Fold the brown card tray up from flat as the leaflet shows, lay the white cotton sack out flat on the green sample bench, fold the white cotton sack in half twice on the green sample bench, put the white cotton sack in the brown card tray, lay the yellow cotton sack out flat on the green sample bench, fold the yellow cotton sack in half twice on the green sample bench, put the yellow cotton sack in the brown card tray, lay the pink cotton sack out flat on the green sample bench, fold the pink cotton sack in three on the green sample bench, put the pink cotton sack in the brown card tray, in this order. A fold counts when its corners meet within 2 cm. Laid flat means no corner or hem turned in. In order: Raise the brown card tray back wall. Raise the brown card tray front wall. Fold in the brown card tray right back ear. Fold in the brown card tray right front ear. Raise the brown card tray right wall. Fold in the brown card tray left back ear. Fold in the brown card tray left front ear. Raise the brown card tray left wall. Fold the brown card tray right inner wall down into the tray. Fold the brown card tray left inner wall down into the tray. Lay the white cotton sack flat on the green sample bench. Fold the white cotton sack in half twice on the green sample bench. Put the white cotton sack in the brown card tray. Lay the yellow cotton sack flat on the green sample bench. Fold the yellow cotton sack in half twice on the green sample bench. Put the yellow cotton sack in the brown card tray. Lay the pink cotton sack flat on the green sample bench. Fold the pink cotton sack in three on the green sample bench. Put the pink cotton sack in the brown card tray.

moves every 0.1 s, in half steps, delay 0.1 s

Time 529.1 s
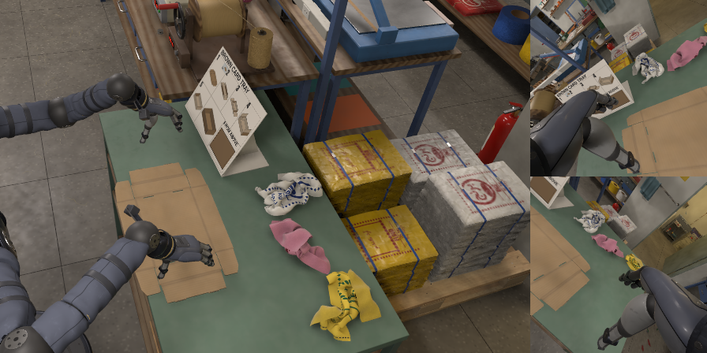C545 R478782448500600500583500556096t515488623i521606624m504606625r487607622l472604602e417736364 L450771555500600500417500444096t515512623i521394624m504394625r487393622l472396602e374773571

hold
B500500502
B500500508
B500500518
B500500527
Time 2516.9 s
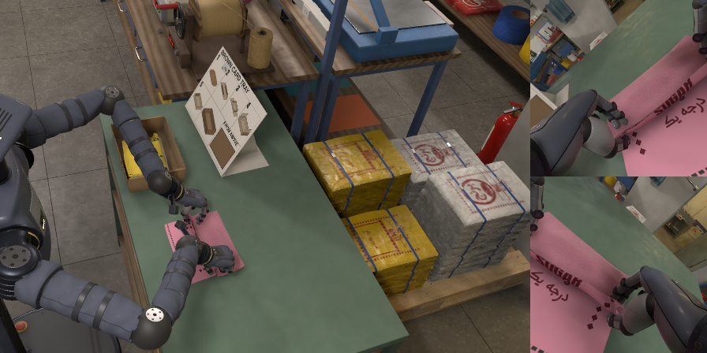C545 R500851494501600504587498550016t515523624i524554625m507555625r490540566l479539560e465780403 L479851540504600499406503467015t514475624i524446626m506444625r490460566l479461560e406774592

R503514496500502500500t500507500i500495500m500495500 L500512504t501496500i500506499m500505500
R504516498t500508500i500494499m500495500 Lt501498500i500505499
Rt501507499i499498499m499498499 L501514502t500493499i500501500m500502499
Rt501513497i499496498m499496498r500501498l500500499 Lt501488498i499503499m499503498r500499498l500500498
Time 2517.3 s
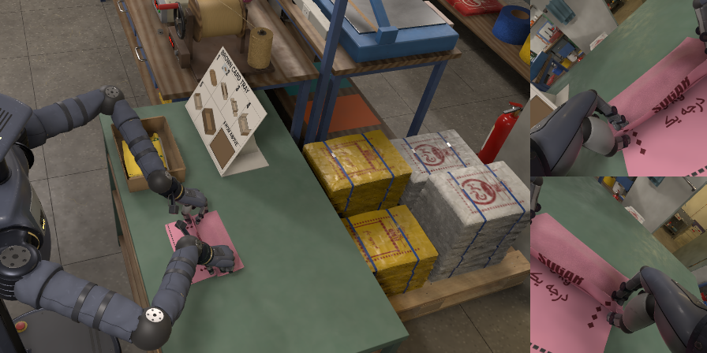C545 R500850494501600504587497549012t515524625i524549625m507552626r490540566l479539560e465781403 L479850541504600498406503467010t515475625i524452625m507447626r490460566l479461560e406774592

Rt501518496i498494498m499493497r500500497l501500497 Lt501483496i498504498m499506497r500500497l501500497
Rr500500497 Li498505498r500500497
Rr500500497l501501497 Lr500500497l501499497
Rr500500497 Lr500500497
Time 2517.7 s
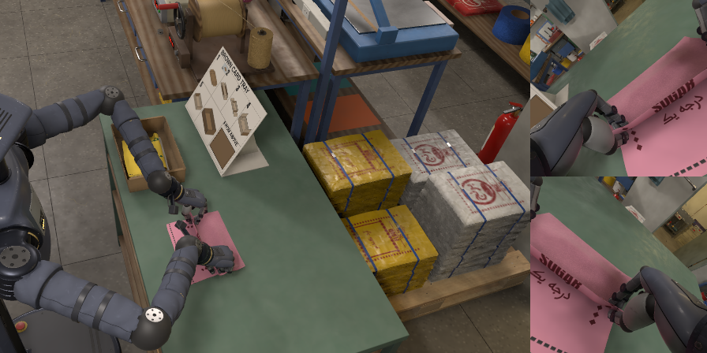C545 R500851494501600504587497549004t515529625i524547625m506549624r490540563l479539557e465781403 L479851540504600498406503467003t515468624i524452625m506450624r490460563l479461557e406774592

Rt501514497i498495498r500500497l500500498 Lr500500497l500500498
Rt501516496i498494498m499495498r500500497l500500498 Lt501487496i498506497m500504498r500500497l500500498
Rt502523493i497490496m499491496l500500498 Lt502480494i497509496m499508497l500500498
R503514496t502526491i496489495m499490495r500501497l500501498 L502508504t503478492i497511495m499508496r500499498l500499498
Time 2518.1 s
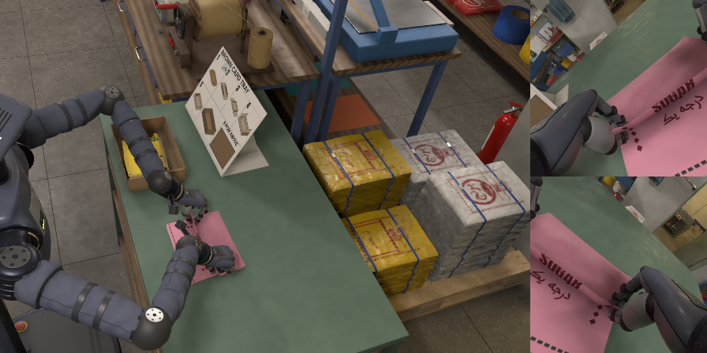C545 R500851494501600504587497549003t515530625i523547625m506548625r490540560l479540554e465781403 L479851540504600498406503467002t515467624i523452625m506450624r490460559l479460554e406774592

R503508496i496489495m499490495l500501498 L501502502m499508496l500499498
R501496497t502526491 L500492500t502478492r500499498
R498470496t503525491r499501499l500501499 L497464499m500508496l500499499
R495442496m497490494l500501499 L495438498r499499499l500499499
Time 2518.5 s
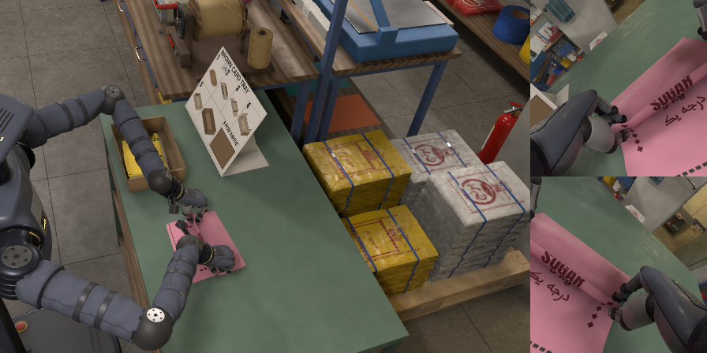C545 R500850494500600503587498549000t515532624i523548625m508548625r490541557l479541552e465780403 L479850541503600498406502466000t516465623i526453625m505452623r490459557l478459552e406774592

R494436496r500501499e498482492 L493436499t502479492m500508496e493460508
R495450498r500501499e501470493 L494452501r499498499e495466507
R499476498m498489494 L498474501
R502492499r500501499 Lm502506497
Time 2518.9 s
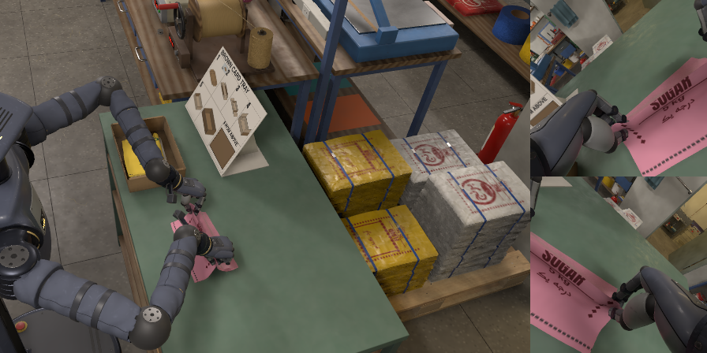C545 R499838493501600504587497549000t515533624i523548625m507548625r490542556l478542551e465775400 L477837540504600498406503467000t516464623i527452625m503454623r490457556l478458551e404766594

hold
L500500500
Lm501507496
Lt501479492
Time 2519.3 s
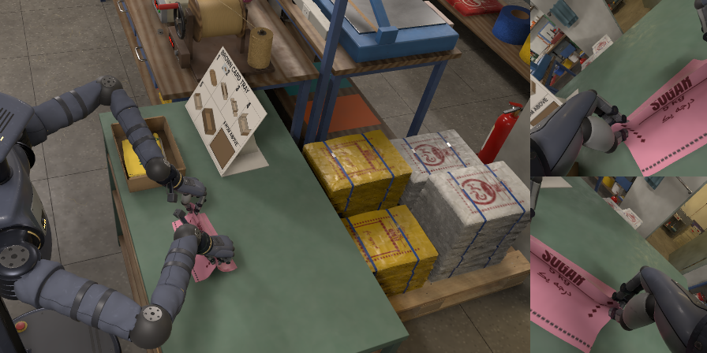C545 R499837493501600504587497549000t515532624i523548625m504547625r490543556l478542551e465774400 L478837540503600498406503466000t516464623i527452625m505453623r490457556l478458551e404766594

hold
Lm499508496
Lt501478492
hold
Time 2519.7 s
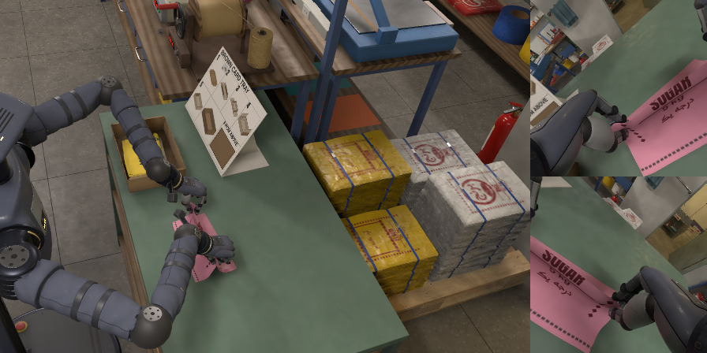C545 R499838493501600504587497549000t515532624i523548625m504547625r490543556l478542551e465774400 L478837540503600498406503467000t517464624i527452625m508453624r490457556l478458551e404766594

Lm497509495
hold
Lt501478491
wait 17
R490482498497498504500 L490482498497502504500
R479462495495498507500 L480462497497504508500
R464440491495498512500t503525491 L470440493495506512500
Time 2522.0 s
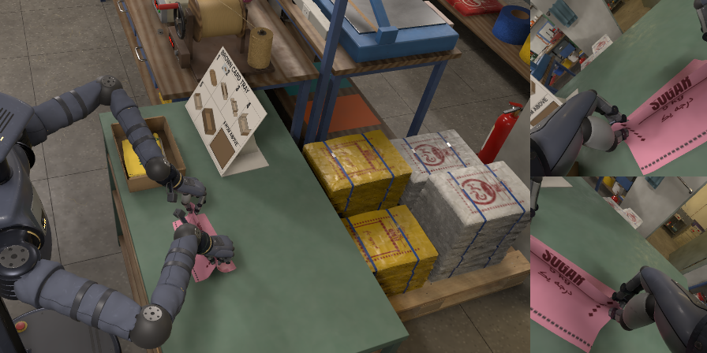C545 R499837493500600503587498549000t515532624i523548625m504547625r490543556l478542551e465773400 L477837540503600498406502467000t517464624i527452625m508453624r490457556l478458551e404765594

R450432485492498515500 L456432489493508517500
R435446477493500517500 L442444483493508517500e474458515
R423468472493502517500e491474478 L429466476493506517500
R416480467493502517500e490478480 L422482470493504517500
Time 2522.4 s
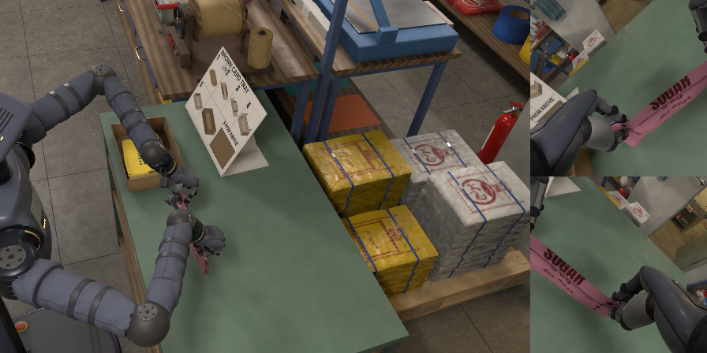C545 R488824490490599498586509550000t515533624i523548625m504547625r490543556l478542551e464766397 L468823537492599494404490472000t517464624i527452625m508453624r490457556l478458551e399757597

R412486464493504517500e489484479 L418486468493504517500
R409490463493504517500 L417490468493504517500
R409494463491502518500 L416494467493504517500
R410500465490502521500 L414500468492502520500
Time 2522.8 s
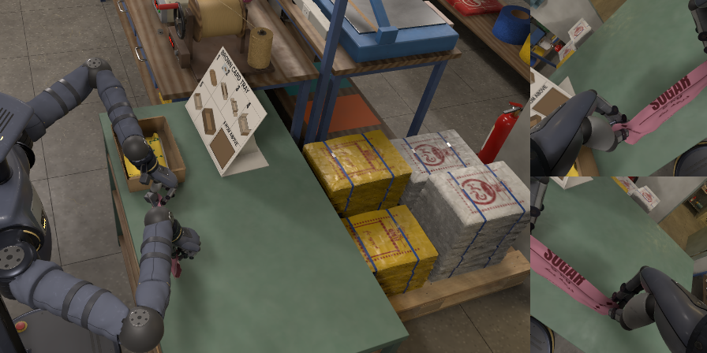C545 R469820482478597494586522547000t515533624i523548625m504547625r490543556l478542551e461763392 L450820531480597489406478475000t517464624i527451625m508453624r490457556l478458551e395754599

R410506465491500522500 L411506467491502522500
R410510465491500522500e493498486 L410510465491502522500e498498501
R413510466491500522500e495500489 L413510466493500522500
R428508469493500517500e495502494 L427508472494500519500
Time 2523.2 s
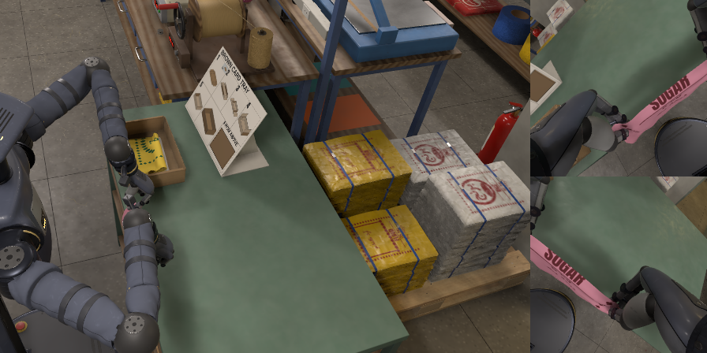C545 R449821475464593489582537545000t515533624i523548625m504547625r490543556l478542551e460763389 L430821523466593484410463479000t517464624i527451625m508453624r490457556l478458551e394754600

R448508477494500514500e496502497 L447506480496500513500
R472504489 L472504489497500508500
hold
hold
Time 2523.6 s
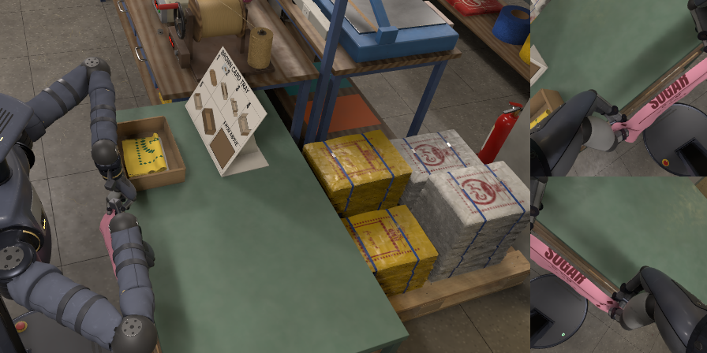C545 R437822470456588485578546543000t515533624i523548625m504547625r490543556l478542551e459763388 L419821519458589481414454479000t517464624i527451625m508453624r490457556l478458551e395754600

hold
hold
R497518499499500503500 L498518501499500503500
R497538499498500505500 L497538499497500504500
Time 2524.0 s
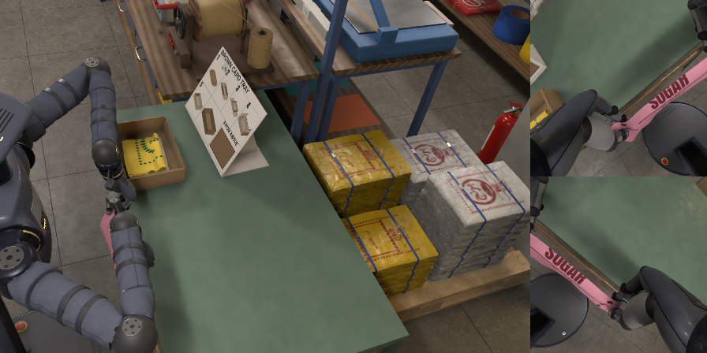C545 R437822470455588485578547543000t515533624i523548625m504547625r490543556l478542551e459763388 L418821519457588481414453480000t517464624i527451625m508453624r490457556l478458551e395754600

R497558499496500506500 L497558499496500506500
R502568499498500505500 L503568501496500506500
R519560506502500499500 L520560508499500498500
R539546514503500489500 L537546515503500489500
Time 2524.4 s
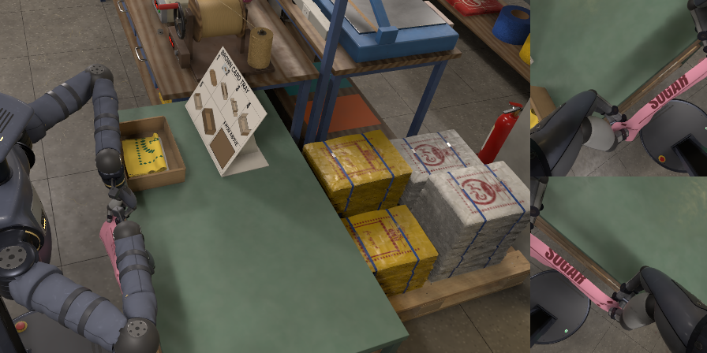C545 R436833470452586484576550542000t515533624i523548625m504547625r490543556l478542551e460769389 L418832519453586479416449481000t517464624i527451625m508453624r490457556l478458551e396762600

R553532520506500481500 L554532522508500480500
R562524525511500477500e503506505 L563524526511500477500e504504500
R567520526511500474500 L566520527510500475500e506500495
R569516525511500474500 L568518528510500475500
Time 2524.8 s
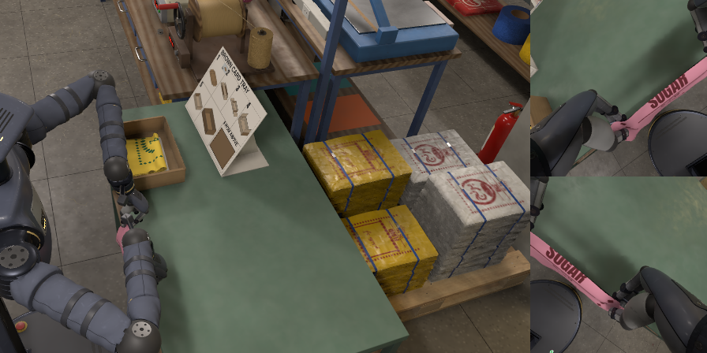C545 R446840474460591487580542543000t515533624i523548625m504547625r490543556l478542551e460772390 L427839522462591483412458479000t517464624i527451625m508453624r490457556l478458551e397765600

R569516525510500475500 L570516527511500472500
R569516525510500475500 L570514527511500472500
R570514527510500475500 L568514528510500475500
R570512527510500475500 L569514530510500475500e509508495
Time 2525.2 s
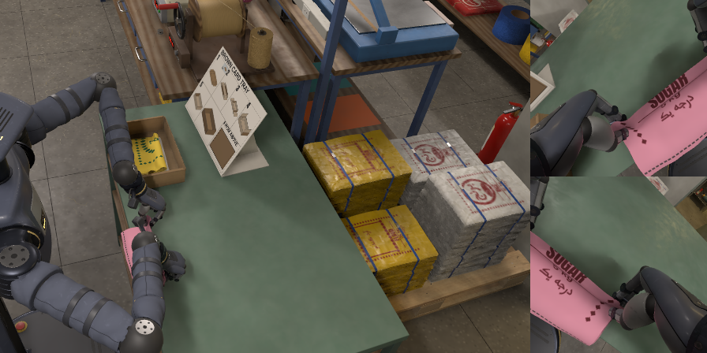C545 R463844480479598494586521546000t515533624i523548625m504547625r490543556l478542551e461774392 L444844529481598490405480476000t517464624i527451625m508453624r490457556l478458551e398767599

R570512527509500478500 L571512529509500478500
R569512525508500480500e505510515 L570510527508500480500
R562510525507500483500e506506517 L563510526505500484500
R553508520506500486500e505504515 L554510522504500487500
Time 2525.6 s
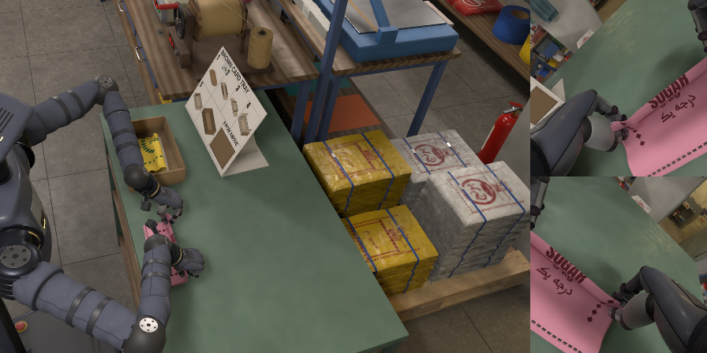C545 R479847486495600500588504547000t515533624i523548625m504547625r490543556l478542551e462777395 L460846535497600496403496476000t517464624i527451625m508453624r490457556l478458551e400769597

R537508515e504506512 L538508517504500491500
R522504509503500496500 L521504510
R511502503 L511502503
R504502500
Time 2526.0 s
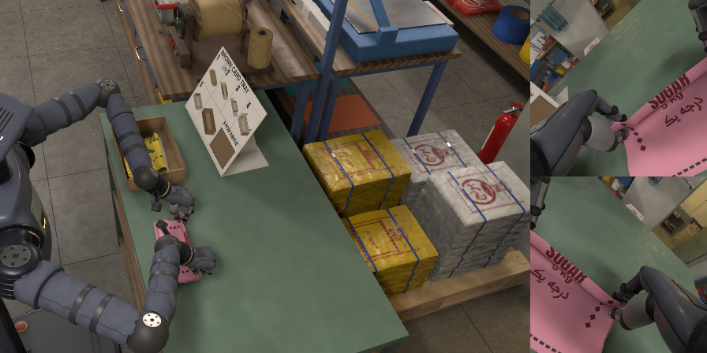C545 R487848490501600503588497547000t515533624i523548625m504547625r490543556l478542551e463778398 L469847538503600499403502475000t517464624i527451625m508453624r490457556l478458551e401770596

hold
hold
Rt502523491m501490494 Li493511495m497509495
Rt501510497i501502500m502504499r500499502l500499501 Lt499492498i497499500m500495501r500501502l500501501
Rt500483502i504530504m503531503r500498506l501499502 Lt498520503i500473504m500471504r500501503l501501503
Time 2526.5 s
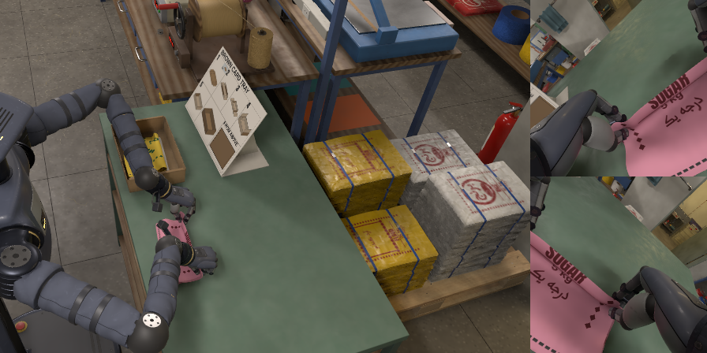C545 R488848490502600503588497547000t515533624i523548625m504547625r490543556l478542551e463778398 L469847538503600499403503476000t517464624i527451625m508453624r490457556l478458551e402770596

Rt500463501i502545501m502544502r500497507l501498507 Lt498540501i502456501m501456502r500502508l501502507
Rt500461500i501540499m501542499r500499507l500498505 L500500500t498542500i499458499m499461500r500501505l501501505
Ri497525496m500525497l500499503 Li498474496m498474497l500501502
Rr500500502l500500502 Lt500509498i497490497r500500502l500500502
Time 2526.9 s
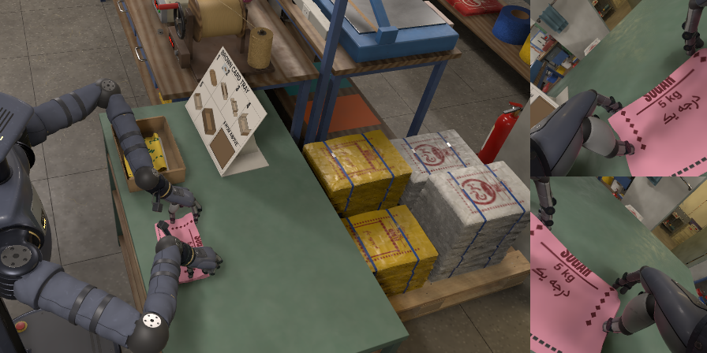C545 R488848490502600503588497547071t515503626i526589628m506589627r490540563l479540557e463778398 L469848538503600499403503476070t515497626i527411628m508413627r490459562l479460557e402771596

Ri498504499r500500502 Li498497499
Rl500500502 Li499499500r500500502
Lr500500502l501500501
hold
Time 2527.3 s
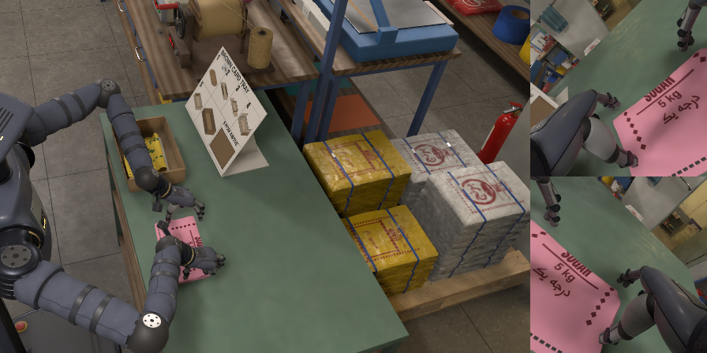C545 R488848490502600503588497547090t515494624i524599625m506599625r490540566l478539559e463778398 L469848538503600499403503476090t515505624i524401625m507401625r490459565l479461559e402771596

Lr500501501
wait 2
R500498500 L500498500
R501496502498500501500 L503496501498500501500
R503496501499500503500 L503496501499500503500
R503496501499500503500 L504496503499500503500
R503496501499500503500 L503496501499500503500
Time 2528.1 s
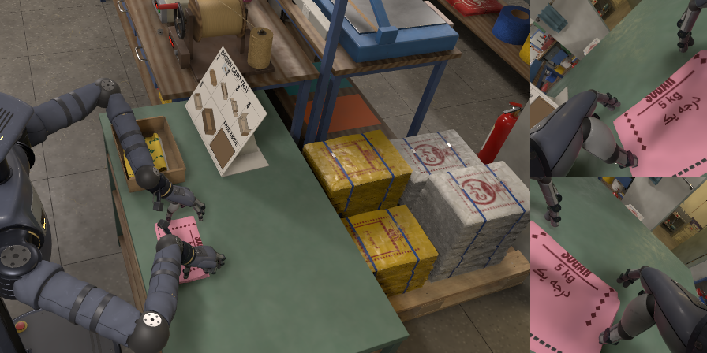C545 R488848490501600503588498547090t515494624i524599625m506599625r490540566l478539559e464778398 L470847538503600498403502476090t515505624i524401625m507401625r490460566l479461559e402770596

R503496501499500503500 L501496502499500503500
L500498500
R500498500
hold
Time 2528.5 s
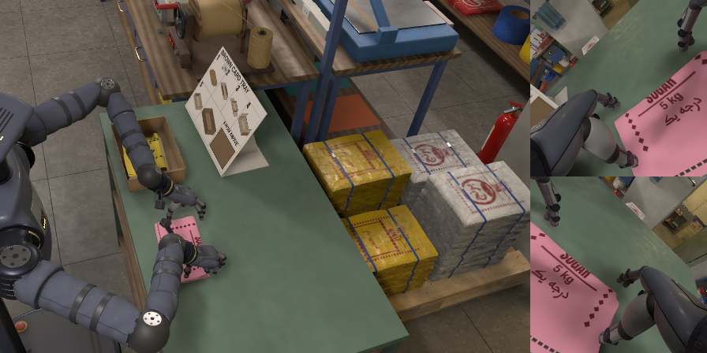C545 R488847490499600502588500547090t515494624i524599625m506599625r490540566l478539559e464777399 L470846539501600498403500476090t515505624i524401625m507401625r490460566l479461559e402769596

hold
hold
R503484501499500503500 L503484501499500503500
R504466500498500505500 L502466504498502505500
R499452489496496509500 L492452506497504508500
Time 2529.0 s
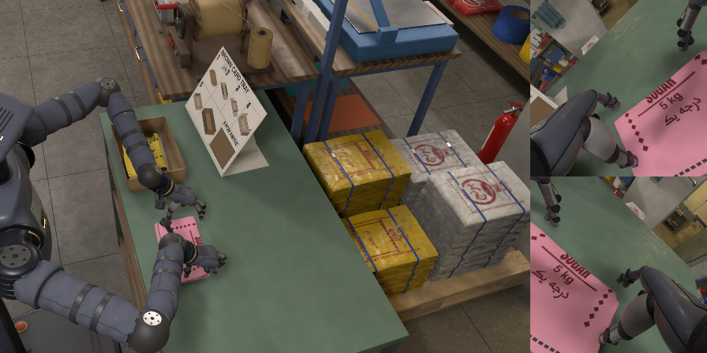C545 R489846490498600502588500547090t515494624i524599625m506599625r490540566l478539559e464776399 L470845539500600498403499476090t515505624i524401625m507401625r490460566l479461559e402769596

R488446477494490510500 L476446510497508511500
R480444465495486512500 L462444513496514513500e462458526
R474450457493484513500 L454448515496516513500e455460527
R476462463494486510500 L457460513497514511500e460470523
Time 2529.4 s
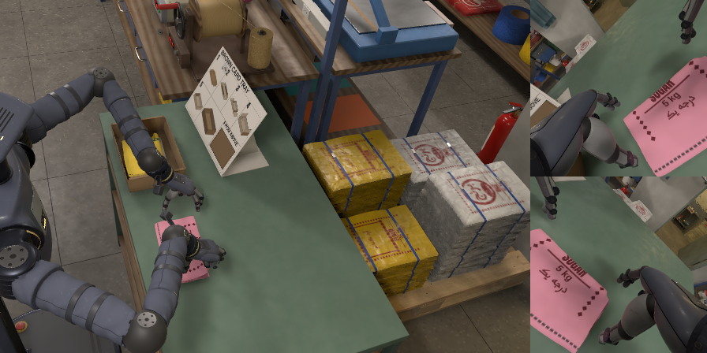C545 R487835486491600498585508553090t515494624i524599625m506599625r490540566l478539559e462770394 L465834541492600496402491482090t515505624i524401625m507401625r490460566l479461559e396761600

R484474472496490509500 L469474509497510508500
R493486486 L485486505498506505500
hold
hold
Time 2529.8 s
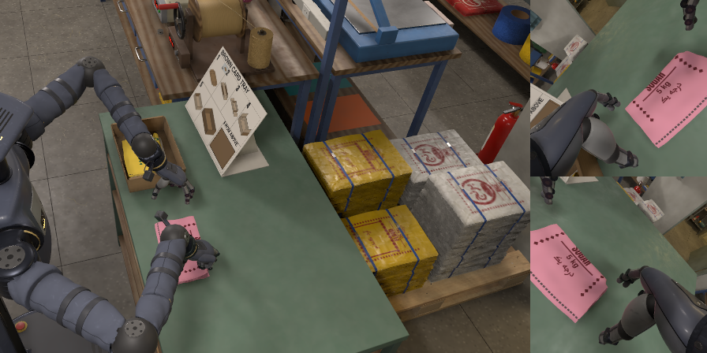C545 R482828479486599494580515558090t515494624i524599625m506599625r490540566l478539559e459766388 L458828543486599495402485490090t515505624i524401625m507401625r490460566l479461559e390757603

hold
R494516510502504495500t500505500i500495500m500495500 L501518488503494496500t500495500i500504500m500505500
R486534521504510491500t500506500i500494500e511514517 L502536477503490489500t500494500i500505500
R478552531506514486500t500506500i500495500m500495500 L505556466505486484500i500504500m500505500
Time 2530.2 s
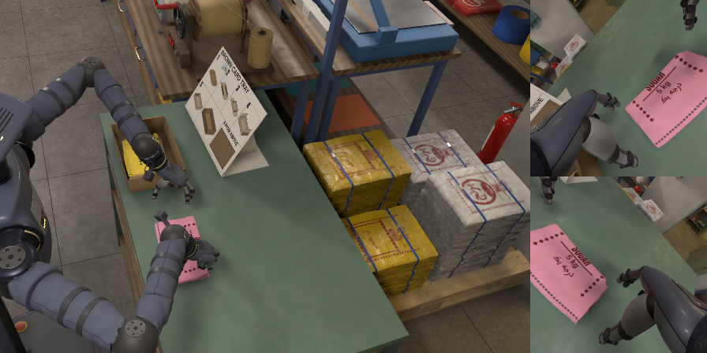C545 R482830480487599495581514557088t515495624i524598625m506598625r490540566l478539559e460767388 L458829542487599495402486488088t515504624i524402626m507402625r490460566l479461559e391757603

R476564537507516483500t500505500i500496500m500495500 L506566463506484481500t500495500i500504500m500505500
R481558530507512487500t500512501i500494501m500494500r500500499 L503560471504488487500t500499500i500499500m500501500
R489544514504506494500t499502500i500498500m500497500r499500500 L501546484501494493500t500487500i500505500m500506500r500500499e521530485
R496536505 L499536494501498497500t500499500i500503500m500502500r501500500
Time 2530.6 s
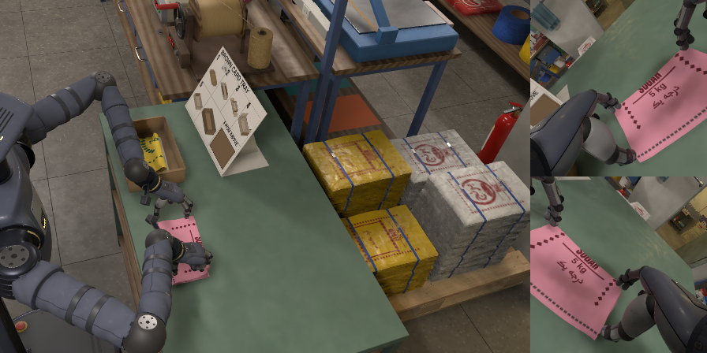C545 R478842487497600500587503549072t516504625i524591626m506591625r490540566l478539559e463774395 L460842535498600498402497478076t515498624i524407626m507408625r490460566l479461559e399767598

R498532501e502512508 L499530498t500489500i500505500m500506500r500500499
R500524500 L500524500t500505500i500500499m500499500r500500501
R500516500r501500500 L500518500i500499500
L500508500i500499500
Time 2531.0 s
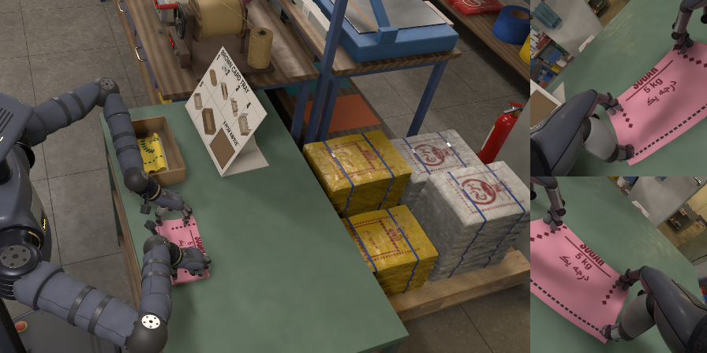C545 R478849488498600501587502549072t515503624i524590625m506590625r489540566l478539559e463778397 L460849534499600498403499478064t515490625i524411625m506412625r490460566l479461559e401770597

hold
R500500500 L498500501
Rm500501500
hold
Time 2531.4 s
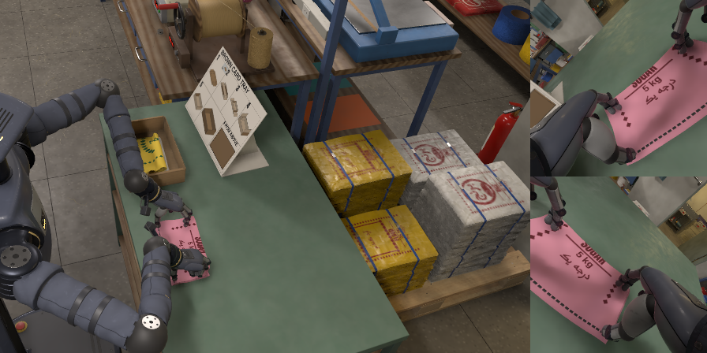C545 R478850488498600501587502549072t515503624i524591625m506590625r490540566l478539559e463778397 L460850534499600498403499478072t515496625i524410625m507410625r490460566l479461559e401771597

hold
hold
R500502500 L500502500
R500504500 L500504500
Rm500500501 L500506500
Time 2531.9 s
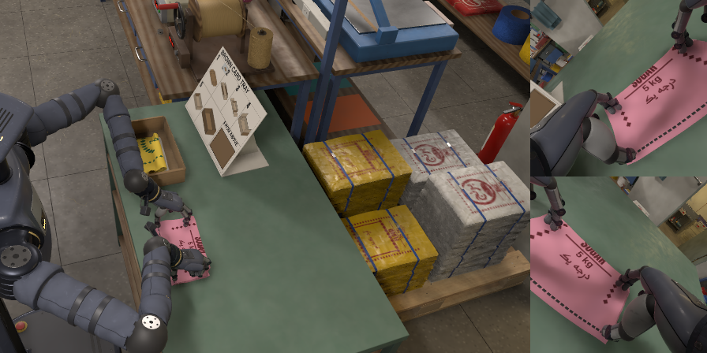C545 R478850488498600501587502549073t515503624i524591625m506591625r490540566l478539559e463779397 L460850535499600498403499478072t515496625i524410625m507410625r490460566l479461559e401771597

R500504500 L500506500m499499501
L500506500
hold
hold
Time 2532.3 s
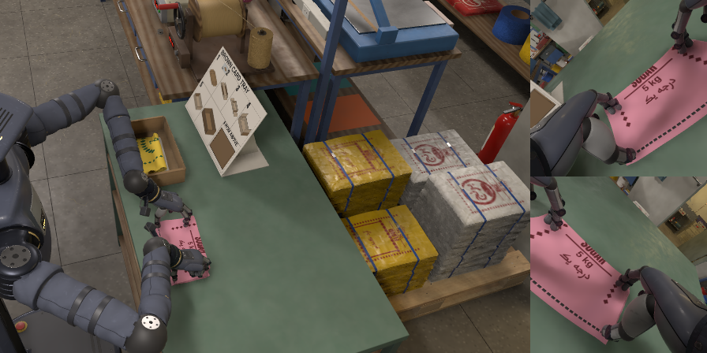C545 R478850488498600501587501549072t515503624i524591625m506590626r490540566l478539559e463779397 L460850534500600498403500478072t515497625i524410625m506410625r490460566l479461559e401772597

Lt501488500
Rm500501500 Lt502485500
hold
hold
R500504500
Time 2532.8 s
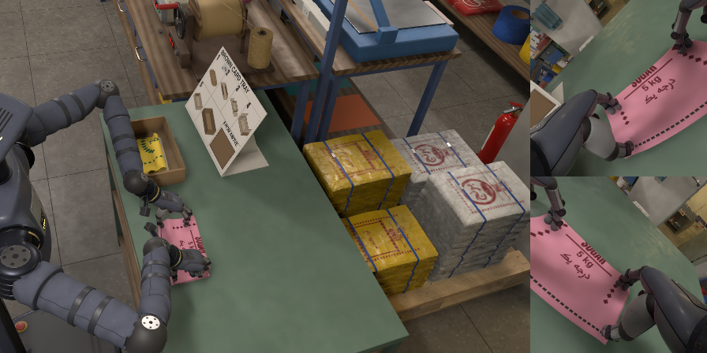C545 R478850488498600501587501549072t515503624i524591625m506590625r490540566l478539559e463779397 L460850534500600498403500478059t517484625i524410625m506410625r490460566l479461559e401772597

hold
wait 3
Rt502515500
hold
Rt502512500
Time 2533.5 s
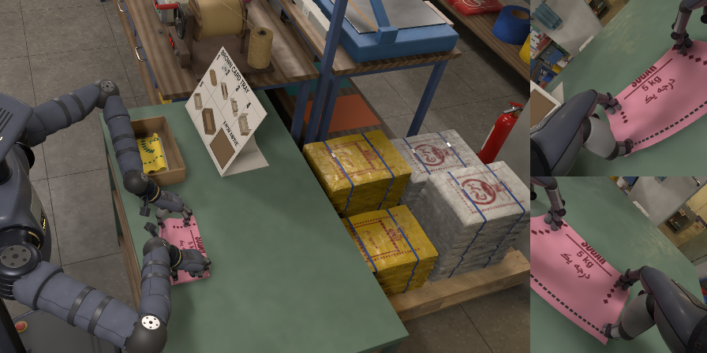C545 R478850488498600501587501549065t516510625i524591625m506590625r490540566l478539559e463779397 L460850534500600498403500478057t517482625i524410625m506410625r490460566l479461559e401772597

hold
hold
R500504500
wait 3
R500502500
L500504500
R500496500 L500500500
R500490500 L501492502
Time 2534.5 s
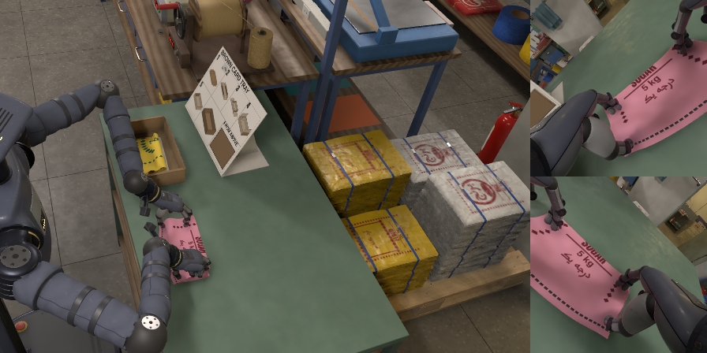C545 R478850488498600501587501549058t517518624i524591625m506591625r490540566l478539559e463779397 L460850534500600498403500478057t517482625i524410625m506410625r490460566l479461559e401772597

R500474500 L499476503
R500460500 L500460500
R500458500 L499458498
R499512498 L497512499
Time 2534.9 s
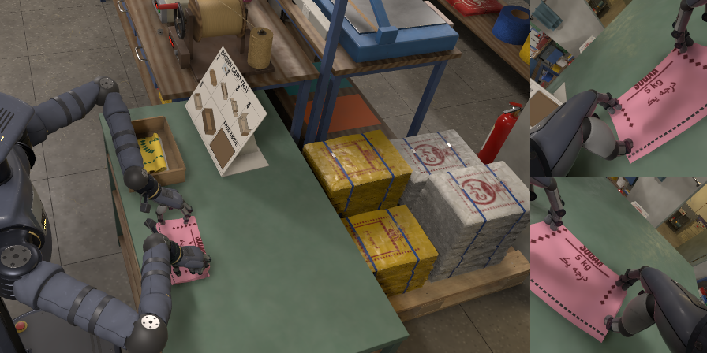C545 R478845488498600501587502549058t517518624i524591625m506591626r490540566l478539559e463776396 L460845535499600498403499477058t517482625i524410625m506409626r490460566l479461559e400769597

R500528500
hold
L503498501
hold
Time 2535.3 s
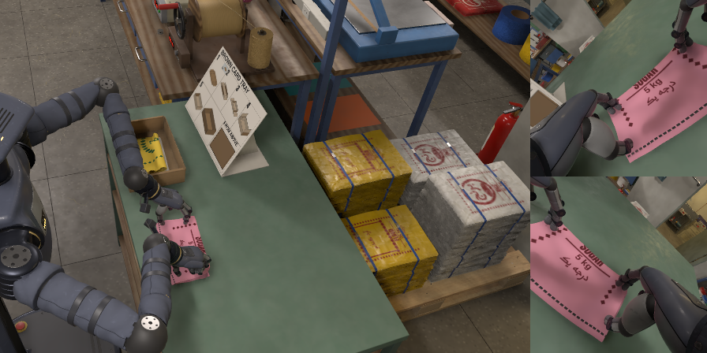C545 R478846488497600501587502549058t517518624i524591625m506591626r490540566l478539559e463777396 L460847535499600498403499478058t517482625i524410625m506409626r490460566l479461559e400770597

R497492499 L497492499
R500472500501500497500 L499468498501500497500
R500458500e498490496 L501454497e496470502
R499472498e501480497 L499470498e499476503
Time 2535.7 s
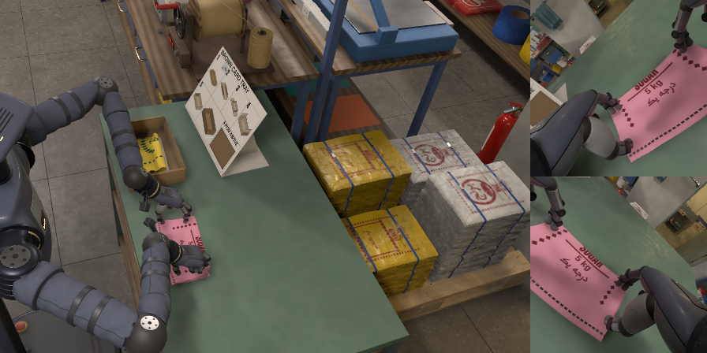C545 R478843488498600501587501549058t517518624i524591625m506591626r490540566l478539559e463776396 L460844534500600498403500478058t517482625i524410625m506409626r490460566l479461559e399769598

R499490498
hold
L501502502
hold
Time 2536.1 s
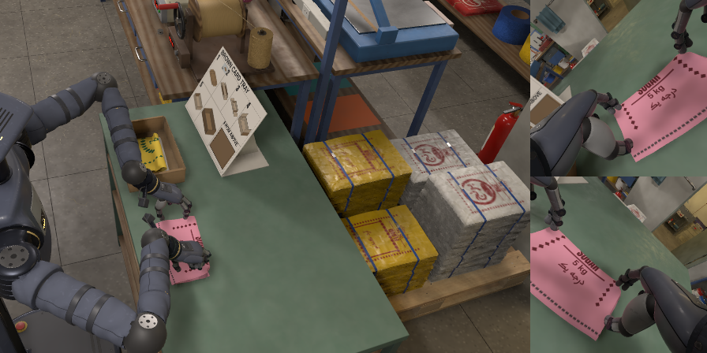C545 R477840487499600501587501549058t517518624i524591625m506591626r490540566l478539559e463774395 L460840534500600498403500478058t517482625i524410625m506409626r490460566l479461559e399766598

hold
L500498500
hold
hold
